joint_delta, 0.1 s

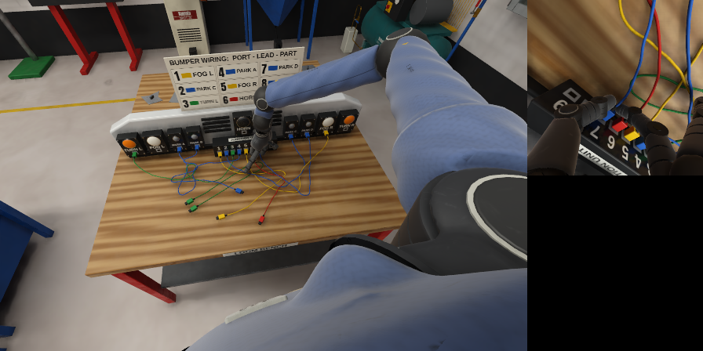R joints 80 50 -113 90 -54 -18 20, 800 -431 898, 20 -9 -98, -30 94 -15, 56, tips 0 -10 176, 15 126 155, -15 12 178. Torso joints 944. Base. Head -30 53. Camera 121 -46 1752, 52 -30 -80, -51 -86 0

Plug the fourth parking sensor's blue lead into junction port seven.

R500495502487502505493502t500497501m500499500 B500500500
